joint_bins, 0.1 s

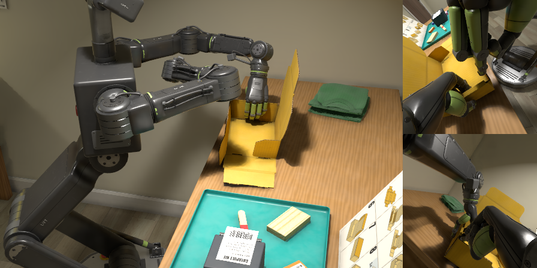R joints 96 -13 -100 106 31 -114 119, 427 142 957, 56 2 -83, 83 -12 55, 0, tips 21 44 81, 17 48 125, 6 44 75, -10 40 67, -23 39 60. L joints 86 32 -84 76 112 -85 -61, 492 134 875, -6 20 -98, 28 94 18, 7, tips 15 -37 123, 21 -57 125, 4 -59 124, -13 -59 121, -27 -56 109. Torso joints 334. Base. Camera 67 -1422 1732, 14 85 -50, 98 -17 -2

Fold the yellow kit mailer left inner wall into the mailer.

122 128 128 127 122 127 125 0 128 128 128 128 128 128 128 128 128 128 128 128 128 128 128 126 129 128 130 126 130 127 0 128 128 128 128 128 128 128 128 128 128 128 128 128 128 128 131 128 128 128
